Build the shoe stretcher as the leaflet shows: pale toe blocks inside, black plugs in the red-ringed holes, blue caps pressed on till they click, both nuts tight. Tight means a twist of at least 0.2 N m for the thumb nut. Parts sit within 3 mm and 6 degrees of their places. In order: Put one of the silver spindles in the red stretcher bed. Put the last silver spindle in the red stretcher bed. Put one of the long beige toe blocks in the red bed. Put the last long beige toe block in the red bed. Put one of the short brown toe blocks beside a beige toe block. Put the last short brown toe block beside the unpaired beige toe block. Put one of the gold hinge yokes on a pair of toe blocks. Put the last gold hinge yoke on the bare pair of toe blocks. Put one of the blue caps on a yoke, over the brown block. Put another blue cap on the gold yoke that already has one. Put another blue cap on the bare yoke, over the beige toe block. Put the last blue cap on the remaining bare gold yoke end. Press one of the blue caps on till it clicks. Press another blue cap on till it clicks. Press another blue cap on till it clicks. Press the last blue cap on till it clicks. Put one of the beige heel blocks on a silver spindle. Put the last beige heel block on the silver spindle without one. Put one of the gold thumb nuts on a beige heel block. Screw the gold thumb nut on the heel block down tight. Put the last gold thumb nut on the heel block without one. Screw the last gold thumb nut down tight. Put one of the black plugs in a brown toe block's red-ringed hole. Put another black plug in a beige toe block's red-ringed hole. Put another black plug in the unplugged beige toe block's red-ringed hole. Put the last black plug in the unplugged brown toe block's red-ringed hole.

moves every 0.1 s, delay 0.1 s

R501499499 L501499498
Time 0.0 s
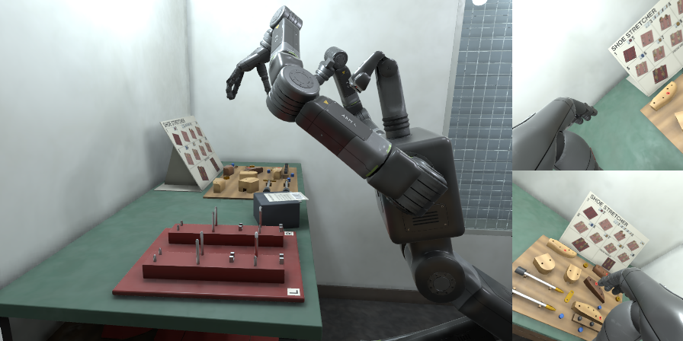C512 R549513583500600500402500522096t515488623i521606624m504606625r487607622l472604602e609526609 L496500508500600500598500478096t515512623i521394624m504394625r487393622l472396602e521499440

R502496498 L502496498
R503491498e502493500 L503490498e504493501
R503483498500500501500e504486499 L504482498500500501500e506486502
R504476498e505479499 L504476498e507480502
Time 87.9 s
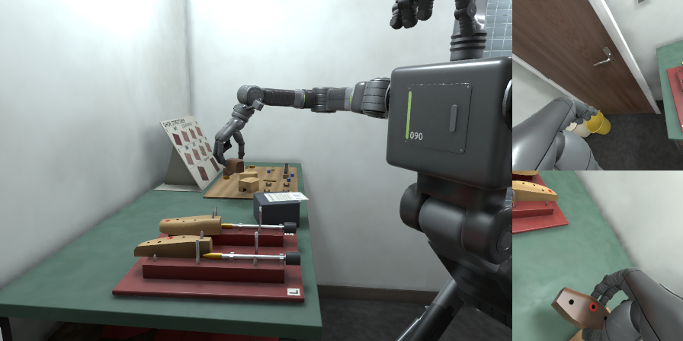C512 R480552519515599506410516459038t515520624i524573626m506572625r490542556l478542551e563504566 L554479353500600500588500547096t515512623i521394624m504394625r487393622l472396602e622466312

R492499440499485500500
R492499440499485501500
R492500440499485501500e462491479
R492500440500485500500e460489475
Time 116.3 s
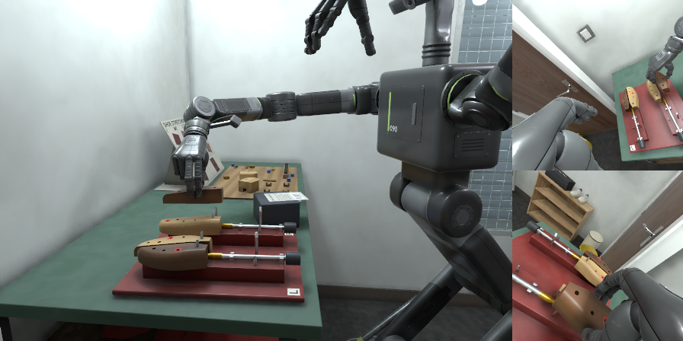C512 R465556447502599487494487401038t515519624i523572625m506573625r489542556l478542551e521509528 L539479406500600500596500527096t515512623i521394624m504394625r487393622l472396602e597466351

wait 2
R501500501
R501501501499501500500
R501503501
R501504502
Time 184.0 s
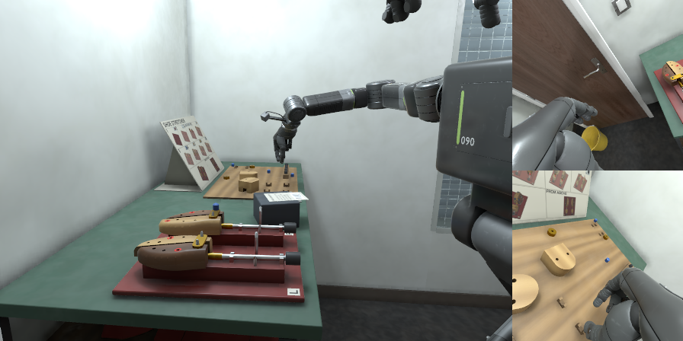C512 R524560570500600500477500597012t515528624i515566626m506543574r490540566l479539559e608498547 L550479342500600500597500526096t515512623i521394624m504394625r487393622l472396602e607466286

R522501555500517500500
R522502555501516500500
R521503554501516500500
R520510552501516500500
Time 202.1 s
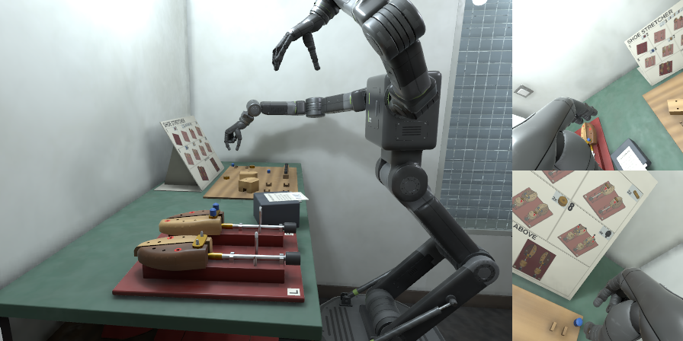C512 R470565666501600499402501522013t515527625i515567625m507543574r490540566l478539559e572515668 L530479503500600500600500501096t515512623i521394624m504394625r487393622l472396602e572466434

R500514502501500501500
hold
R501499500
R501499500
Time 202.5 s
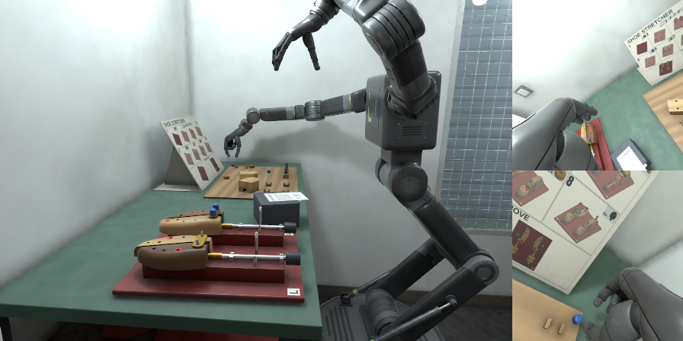C512 R470573669500600500402500521013t515527625i515567625m507543574r490540566l478539559e572518667 L530479503500600500600500501096t515512623i521394624m504394625r487393622l472396602e572466434

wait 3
R501498499
hold
R501498499
hold
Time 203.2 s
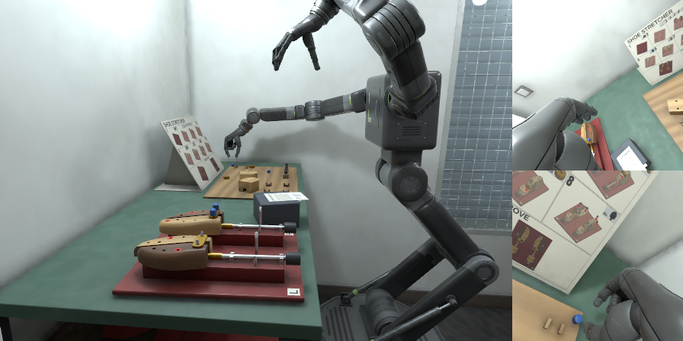C512 R469573669500600500402500522013t515527625i515567625m507543574r490540566l478539559e572518667 L530479503500600500600500501096t515512623i521394624m504394625r487393622l472396602e572466434

hold
R501506498
R501515496
R501521497e498506497
R501521498
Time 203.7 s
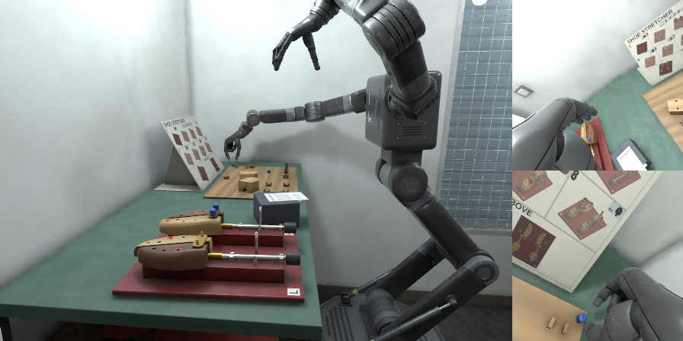C512 R470577668500600500402500522013t515527625i515567625m507543574r490540566l478539559e571519667 L530479503500600500600500501096t515512623i521394624m504394625r487393622l472396602e572466434

R501517499
R501513499
R501506500
hold
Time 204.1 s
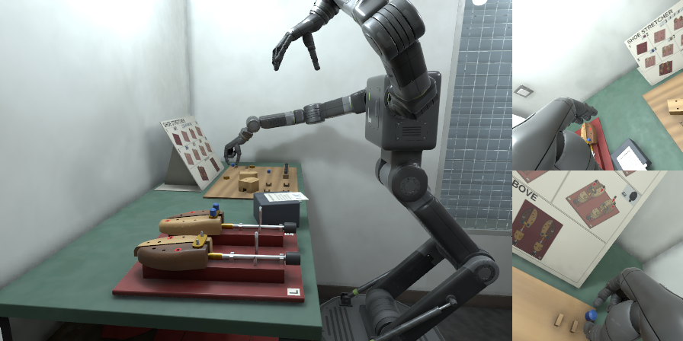C512 R469583668500600500402500522013t515527625i515567625m507543574r490540566l478539559e571522665 L530479503500600500600500501096t515512623i521394624m504394625r487393622l472396602e572466434

R501499500
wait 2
Rt500506500i500495500
hold
Rt500506500i500495500
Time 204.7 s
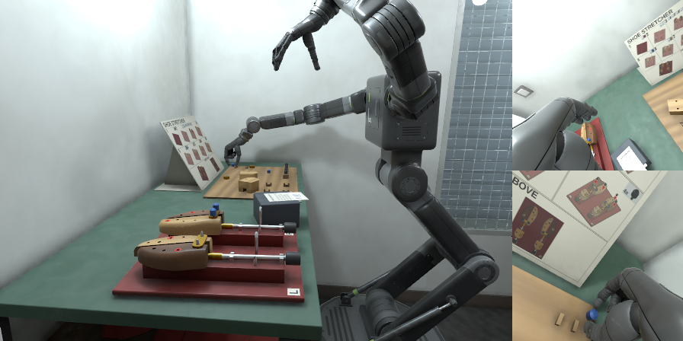C512 R469584668500600500402500522009t515529625i515564626m507543574r490540566l478539559e571522665 L530479503500600500600500501096t515512623i521394624m504394625r487393622l472396602e572466434

Rt500506500i501495500
Rt500505500i501495500
Rt500502499i500498499
Rt500506498i500495498m500500499r500500499l501500499
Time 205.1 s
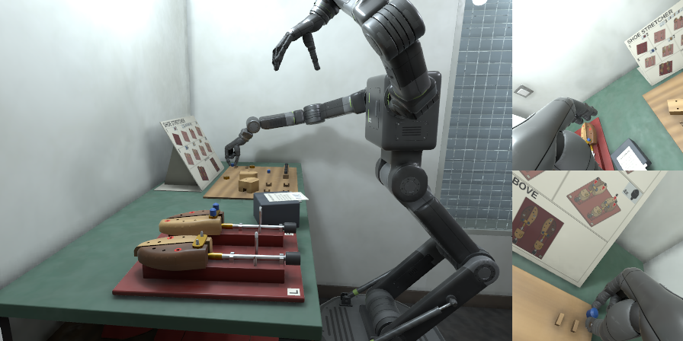C512 R469584668500600500402500522003t515534625i516561626m507543574r490540566l478539559e571522665 L530479503500600500600500501096t515512623i521394624m504394625r487393622l472396602e572466434

Rt501507497i501493497m500500497r500500497l501500497
R501491500t500508498i501493498
R501477500m500500497r500500497l501500497
R501461500m500500497r500500497l500500498
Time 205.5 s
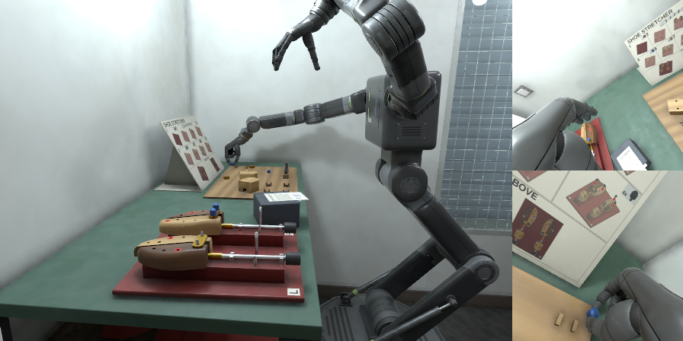C512 R469582668500600500402500522002t515535624i516560625m507544572r490540563l479539557e571522665 L530479503500600500600500501096t515512623i521394624m504394625r487393622l472396602e572466434

R501451499t501507498m500500497l500501498
R501445498
R501444495m500500497r500501498l500501498e500476505
R503448486500499500500
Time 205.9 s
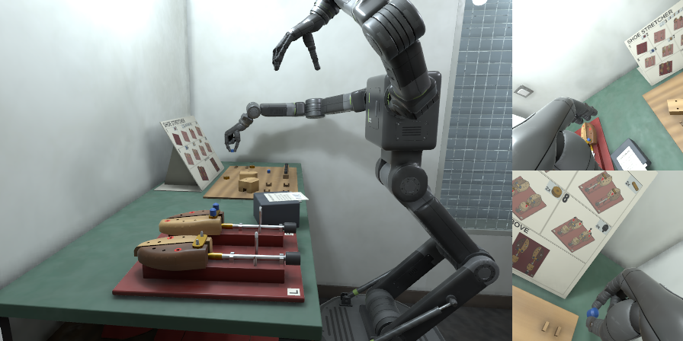C512 R470563668500600500402500522002t515535625i516560625m507544569r490540561l479540554e572515668 L530479503500600500600500501096t515512623i521394624m504394625r487393622l472396602e572466434

R505455474500497500500
R508468460500496499500m500500498r500501499l500501499
R510482451500496499500
R510493445500496500500
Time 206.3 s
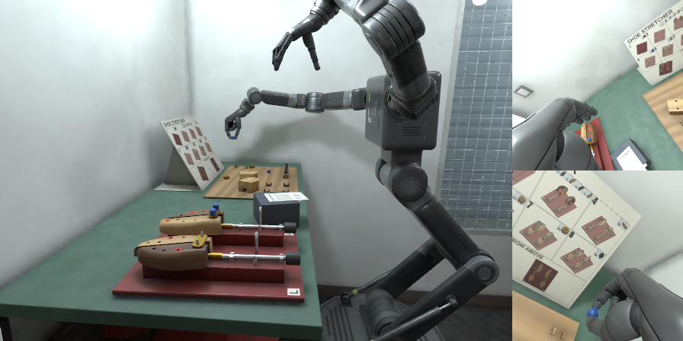C512 R472548656500600500402500518002t515535624i516560625m507544566r490541559l478541553e572508670 L530479503500600500600500501096t515512623i521394624m504394625r487393622l472396602e571466434

R510497444500495500500e495499496
R511499444500495500500e493498494
R511498446500495500500
R510499451500496500500
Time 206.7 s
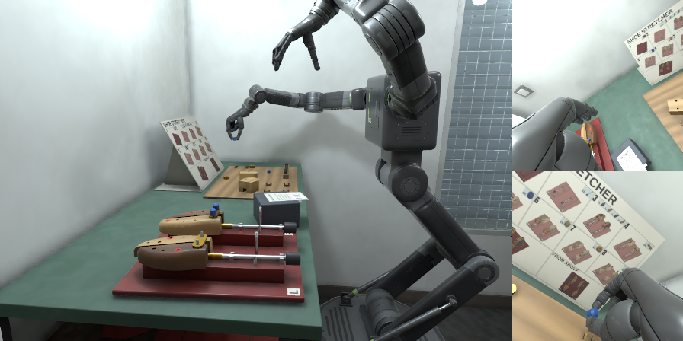C512 R476547635500600500401499512002t515535624i516560625m507544565r490542559l478541552e571508668 L530479503500600500600500501096t515512623i521394624m504394625r487393622l472396602e572466434

R508500462500497499500
R506499475
R503499489499499500500
hold
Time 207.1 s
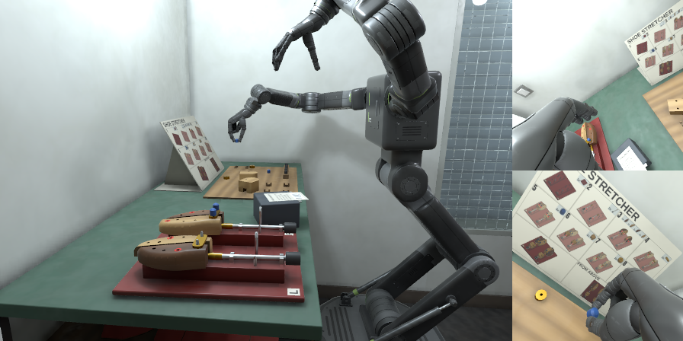C512 R478547621500600501400500509002t515535624i516560625m507544565r490542559l478541552e567508665 L530479503500600500600500501096t515512623i521394624m504394625r487393622l472396602e572466434

R501499501
hold
hold
hold
B500502502
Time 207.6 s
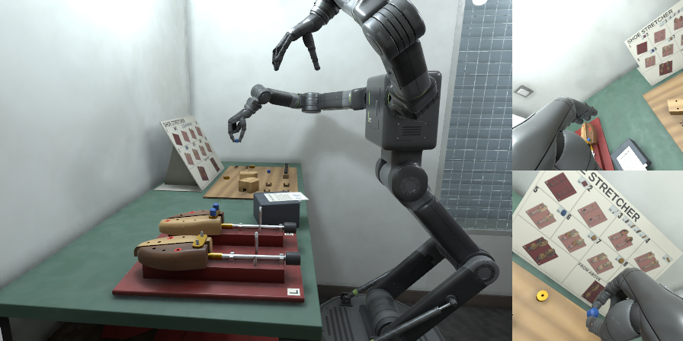C512 R478547621500600500400500508002t515535624i516560625m507544565r490542559l478541552e567509665 L530479503500600500600500501096t515512623i521394624m504394625r487393622l472396602e572466434

B502508506
B504517512
B506527519
B508536526
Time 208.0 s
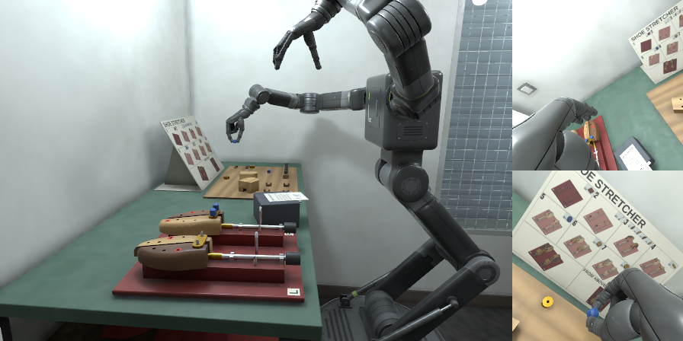C512 R476547614500600499400500506002t515535624i516560625m507544565r490542559l478541552e564509661 L530479497500600500600500503096t515512623i521394624m504394625r487393622l472396602e573466430

B510543531
R500499497501500500500 B511549536
R501499500 B511555540
B512560544
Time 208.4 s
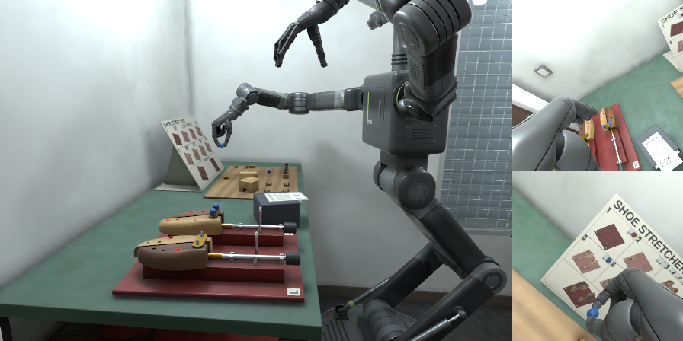C512 R464547579500600500400500496002t515535624i516560625m507544565r490542559l478541552e549508637 L529479468500600500599500513096t515512623i521394624m504394625r487393622l472396602e578466409

B513564546
B513566547
Rt502506498 B513566548
B513565548
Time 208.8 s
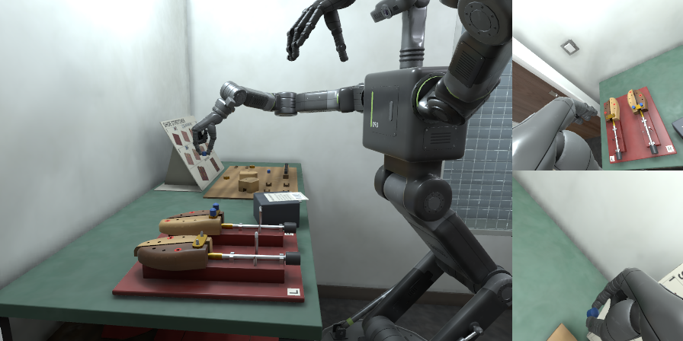C512 R454547530500600500402500483002t515535624i516560625m507544565r490542559l478541552e531508600 L534479429500600500596500526096t515512623i521394624m504394625r487393622l472396602e591466378

B513563546
B512560543
B511556540
B510549536
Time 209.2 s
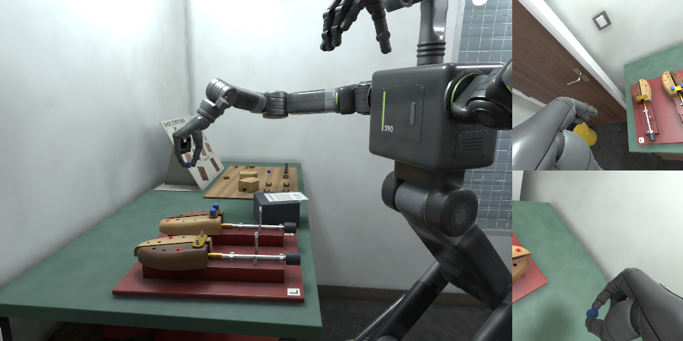C512 R452547481500600500405500469002t516535624i516560625m507544565r490542559l478541552e518508561 L544479392500600501592500539096t515512623i521394624m504394625r487393622l472396602e607466348

B509542531
B508535525
B506527519
B504517512
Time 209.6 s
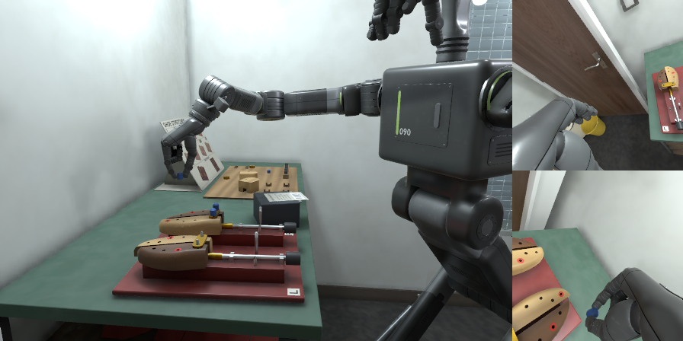C512 R454547450500600500408500461002t516535624i516560625m507544565r490542559l478541552e512508532 L554479369500600501588500547096t515512623i521394624m504394625r487393622l472396602e621466329

B502508506
hold
hold
hold
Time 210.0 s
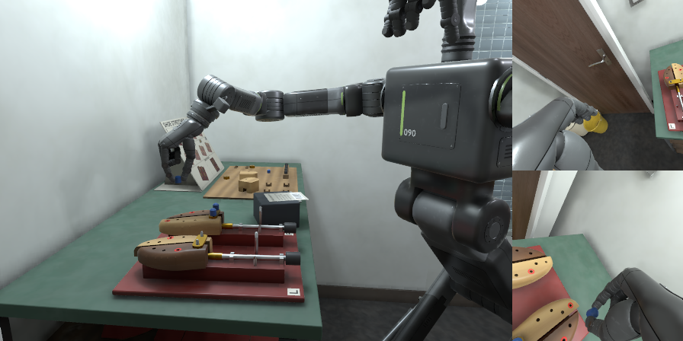C512 R454547444500600500408500460002t516535624i516560625m507544565r490542559l478541552e511508525 L555479365500600500588500548096t515512623i521394624m504394625r487393622l472396602e624466325

hold
hold
hold
hold
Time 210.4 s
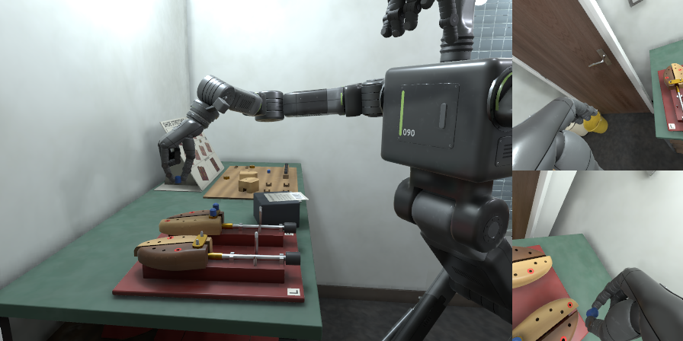C512 R454547444500600500408500460002t516535624i516560625m507544565r490542559l478541552e511508525 L555479365500600500588500548096t515512623i521394624m504394625r487393622l472396602e625466325

hold
R507501489500504500500
R514504475500509500500t499506498
R521508460500513500500
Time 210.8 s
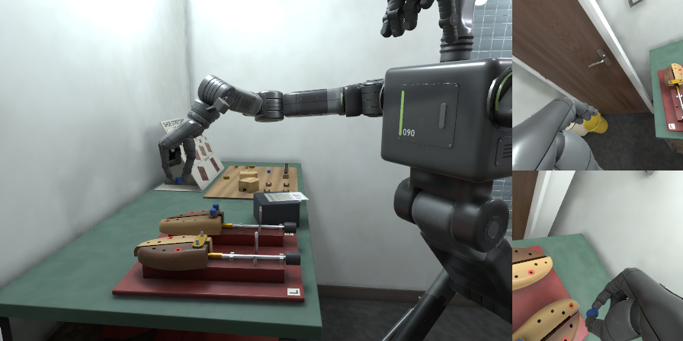C512 R455547442500600500407500463002t516535624i516560625m507544565r490542559l478541552e511509524 L555479365500600500588500548096t515512623i521394624m504394625r487393622l472396602e625466325

R524509454500516500500
R526510451500518500500
R526510452500518501500e496502445
R526513453500517501500
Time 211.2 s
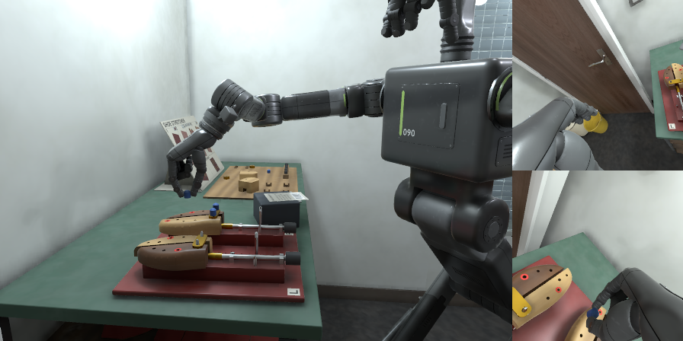C512 R465552424500600500401500484002t515535624i516560625m507544565r490542559l478541552e508511508 L555479365500600500588500548096t515512623i521394624m504394625r487393622l472396602e625466325

R524514456500516500500
R518516467500512500500
R512515479500508500500
R506510491t502507498
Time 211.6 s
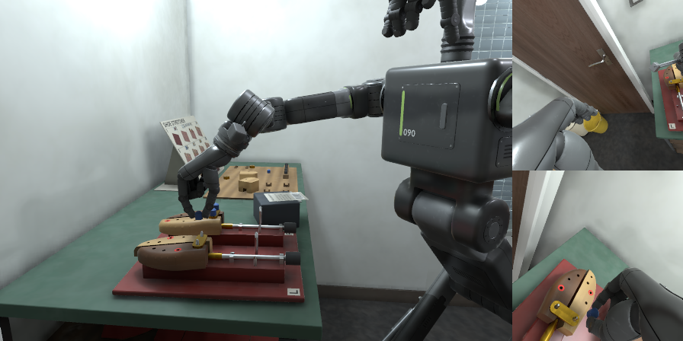C512 R473558408500600500400500504002t515535624i516560625m507544565r490542559l478541552e509513487 L556479365500600500588500548096t515512623i521394624m504394625r487393622l472396602e625466325

hold
hold
hold
hold
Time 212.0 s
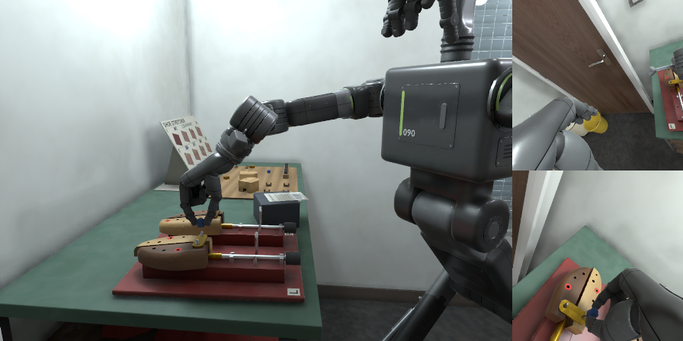C512 R474560407500600500400500506002t516535624i516560625m507544565r490542559l478541552e510515484 L555479365500600500588500548096t515512623i521394624m504394625r487393622l472396602e625466325

hold
hold
R500499502
hold
hold
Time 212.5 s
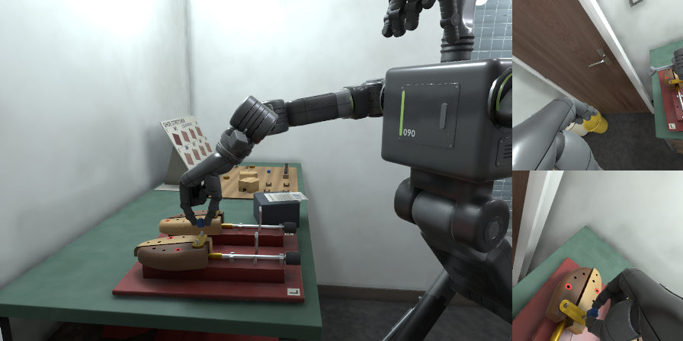C512 R474560406500600500400500505002t516535624i516560625m507544565r490542559l478541552e510515484 L555479365500600500588500548096t515512623i521394624m504394625r487393622l472396602e625466325

hold
Rt500506499
R501501501499500501500
R502502500498500502500
R502504501
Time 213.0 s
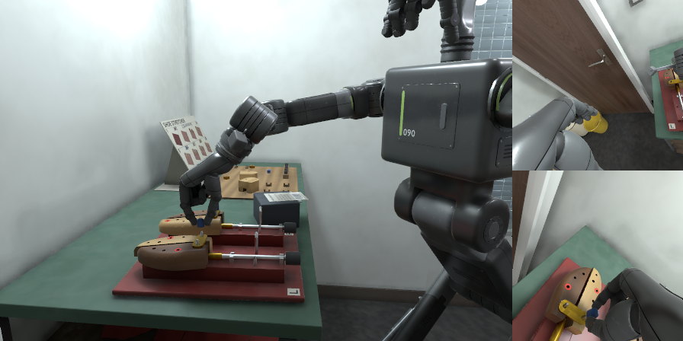C512 R474560406500600500400500505002t516534625i516560625m507544565r490542559l478541552e510515484 L555479365500600500588500548096t515512623i521394624m504394625r487393622l472396602e625466325

R501504501
R501504501
R501503501
R501502501
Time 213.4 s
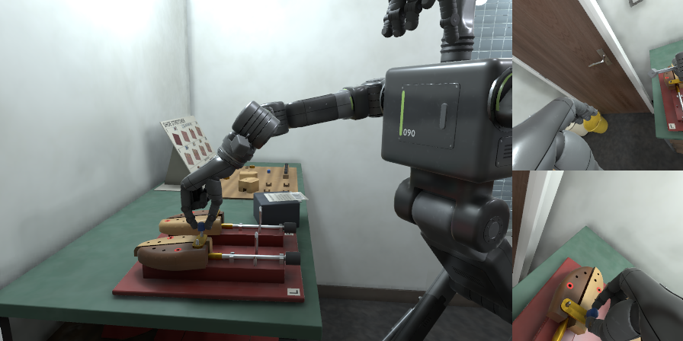C512 R474562406499600498400499505002t516534625i516560625m507544565r490542559l478541552e510516485 L555479365500600500588500548096t515512623i521394624m504394625r487393622l472396602e625466325

R500502501
R500502502
R500502501
R501502501
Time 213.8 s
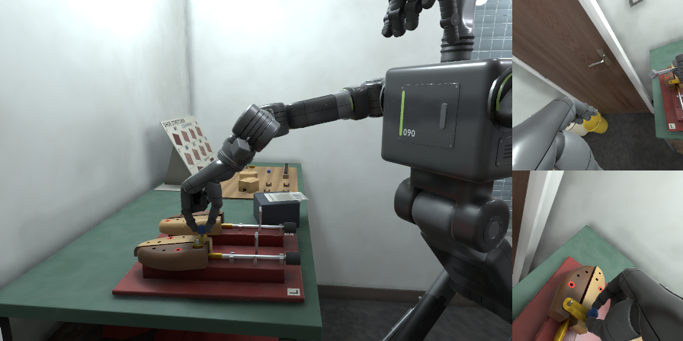C512 R474563406498600498400499505002t516534625i516560625m507544565r490542559l478541552e510517485 L555479365500600500588500548096t515512623i521394624m504394625r487393622l472396602e625466325

R501502501
R501502502
hold
R500500501
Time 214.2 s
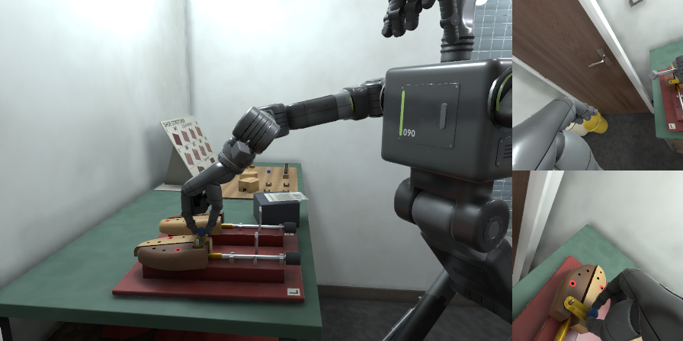C512 R474564406498600499400499505002t516534625i516560625m507544565r490542559l478541552e510518485 L555479365500600500588500548096t515512623i521394624m504394625r487393622l472396602e625466325

R500500501
hold
hold
hold
Rt501505499i501495499
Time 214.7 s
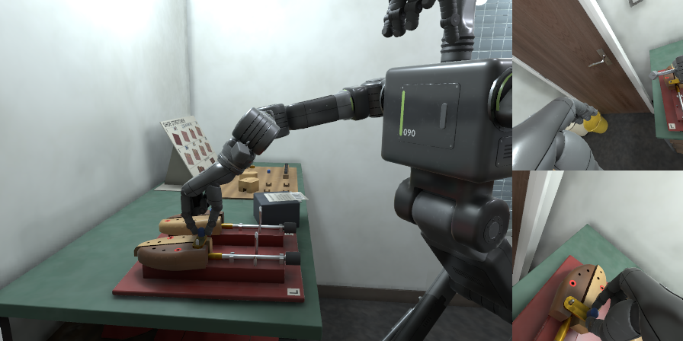C512 R474565406498600498400499505002t516534625i516560625m507544565r490542559l478541552e511518485 L555479365500600500588500548096t515512623i521394624m504394625r487393622l472396602e625466325

Rt500502500i500498500
Rt500499500i500501500
Rt500499500i500501500
Rt500498500i500502500
Rt500498500i499503500
Rt500494500i499505500m500500502r500500501l500500501
Rm500500505r500500503l500500503
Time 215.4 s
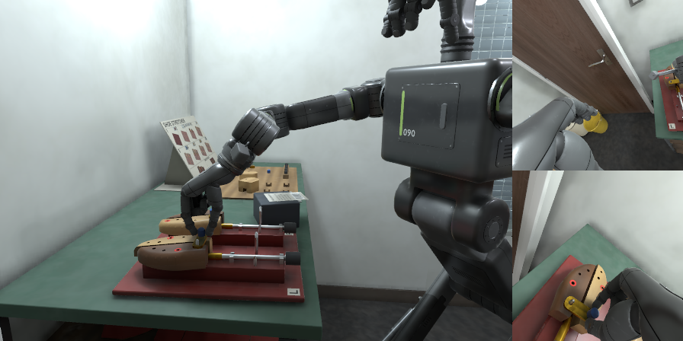C512 R474565406499600499400499505006t515532625i515562626m507544565r490542559l478541552e511518485 L555479365500600500588500548096t515512623i521394624m504394625r487393622l472396602e625466325

Rr500500504
Rm499501504r500500504l501498505
Rm499501503l501498503
Rm500500502r500500502l501499503
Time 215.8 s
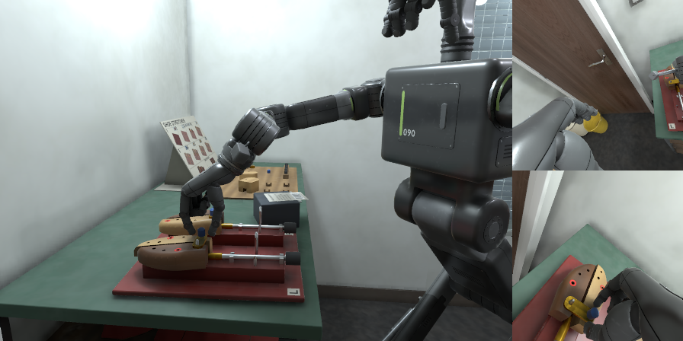C512 R474565406499600498400499505013t515527625i515567626m507544570r490541562l478540556e511518485 L555479365500600500588500548096t515512623i521394624m504394625r487393622l472396602e625466325

R501496502m500500502r500500502l500500502
R501484505500501500500m500500502e498490503
R502472511500503500500r500499501e496485507
R505471528500508500500m500500502r500499501e495487520
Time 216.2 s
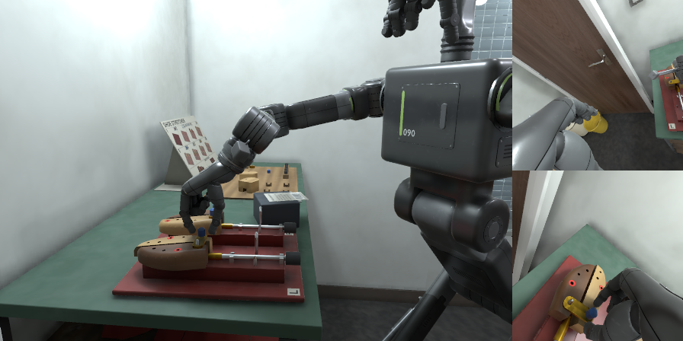C512 R474563407499600499400499506014t515527625i515567626m506544572r490541565l479539559e510517485 L555479365500600500588500548096t515512623i521394624m504394625r487393622l472396602e625466325

R509480546500513500500e495494533
R511490558500516500500e496499541
R512497562500518500500
R512501562500518499500e501499543
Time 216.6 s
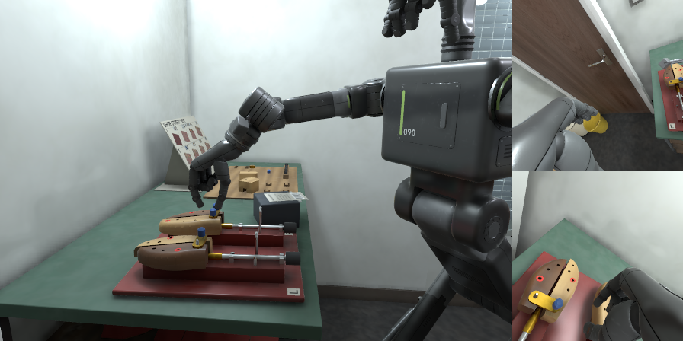C512 R477555422498600498402498520014t515527625i515567626m506544574r490540566l479539560e508513497 L555479365500600501588500548096t515512623i521394624m504394625r487393622l472396602e625466325

R512501561500518499500e502486544
R512501561501517500500e503476544
R512502561501517500500e505473543
R512502561501518499500e509483545
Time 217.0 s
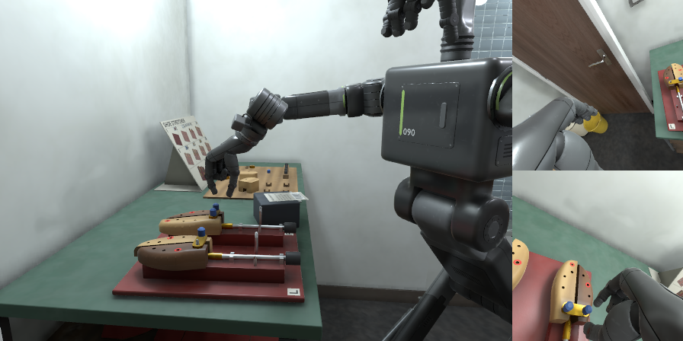C512 R481555445497600498410498543014t515527625i515567626m506544574r490540566l479539560e509510514 L555479365500600500588500548096t515512623i521394624m504394625r487393622l472396602e625466325

R512501562500518499500e513493544
R512501561500518499500e516500544
R513502562500518499500e520501546
R512502560501517499500e522500543
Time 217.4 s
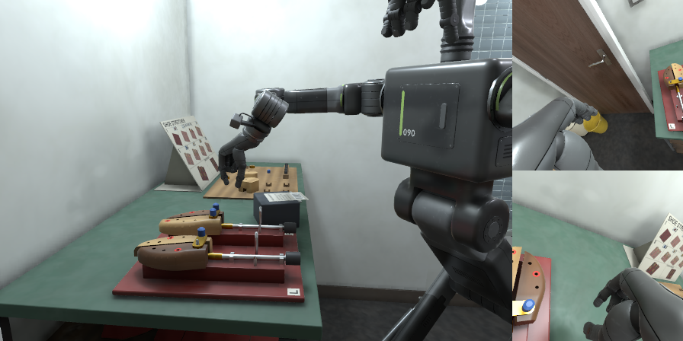C512 R485556469497600499423499563014t515527625i515567626m506544574r490540566l479539560e513505532 L555479365500600500588500548096t515512623i521394624m504394625r487393622l472396602e625466325

R512502560501517499500e525499543
R512502560501517499500e528497543
R512501560500518499500
R512500559500518500500
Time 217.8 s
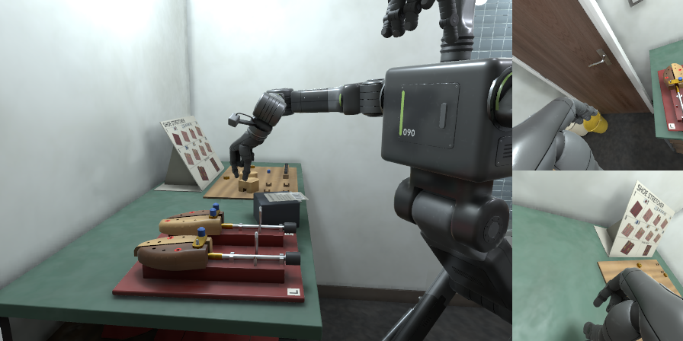C512 R490557493498600500439499580014t515527625i515567626m506544574r490540566l479539560e523505549 L555479365500600500588500548096t515512623i521394624m504394625r487393622l472396602e625466325

R512501559500517500500
R512501559500517500500
R512502559500517499500
R512502560501517499500
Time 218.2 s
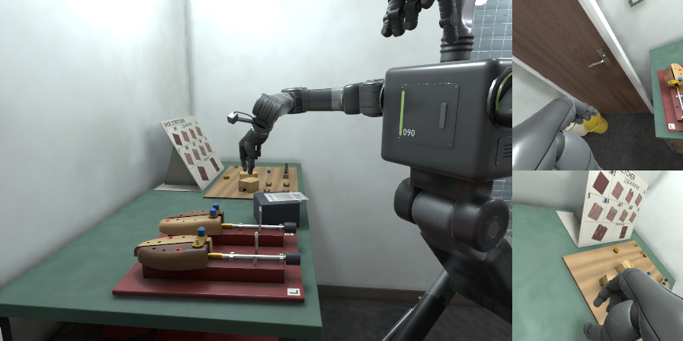C512 R494558517498600499460500592014t515527625i515567626m506544574r490540566l479539560e537504565 L556479365500600500588500548096t515512623i521394624m504394625r487393622l472396602e625466325

R512501559501517499500
R511501559501518500500
R511501558500518500500
R511501558500517500500
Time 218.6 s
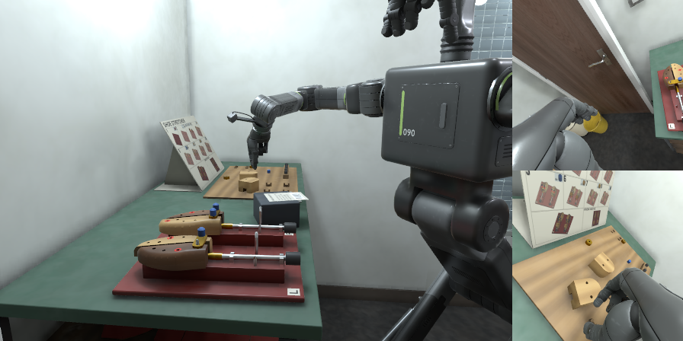C512 R499559541499600500483500599014t515527625i515567626m506544574r490540566l479539560e553501575 L556479366500600500588500548096t515512623i521394624m504394625r487393622l472396602e625466325

R512501558500517500500
R512501559501517500500e530496509
R511501558501517500500e526500507
R511500559500517500500
